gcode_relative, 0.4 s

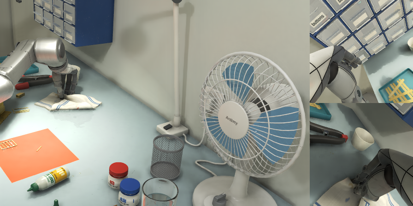R 706 -222 19, 2 2 -100, 79 61 2, 0, tips 16 38 135, 27 53 135, 9 55 136, -11 51 132. L 647 190 270, 0 0 -100, -100 0 0, 104, tips 9 10 133, 25 -112 135, 7 -113 135, -11 -113 131. Camera 175 -1361 618, 58 68 -44, 79 -61 9

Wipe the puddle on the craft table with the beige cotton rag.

T1 G91 G1 X10.2 Y-44.5 Z-0.9
